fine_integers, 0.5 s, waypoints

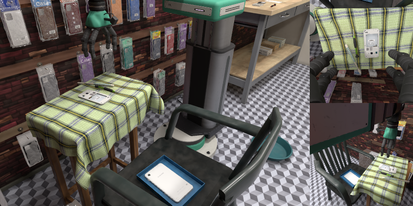R 662 41 924, 4 1 -100, 97 22 4, 101, tips 19 -59 147, 18 58 147, -18 58 147, -18 -58 147. Camera 1144 822 1246, -60 -60 -53, -71 71 0
66200,4127,92386,19418,24299,488,10103,1856,-5864,14684,1842,5840,14681,-1842,5848,14698,-1842,-5847,14667

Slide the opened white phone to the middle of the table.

62803,4066,92364,19570,24486,168,12330,1857,-7255,14697,1842,7218,14697,-1842,7214,14713,-1842,-7295,14681
